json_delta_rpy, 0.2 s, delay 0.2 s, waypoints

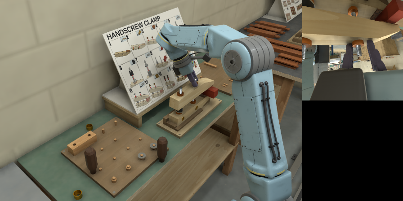R 453 -225 148, -43 -25 -87, 49 -87 0, 29. Base. Camera 16 533 665, 53 -63 -57, -76 -65 0

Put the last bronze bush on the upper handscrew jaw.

{"arm": {"position": {"x": -1.3, "y": 1.7, "z": 7.1}, "rotation": {"roll": 0.4, "pitch": 0.1, "yaw": -0.1}, "grip": 0.48}, "base": {"forward": 0.0, "left": -0.1, "turn_left": 0.0}}
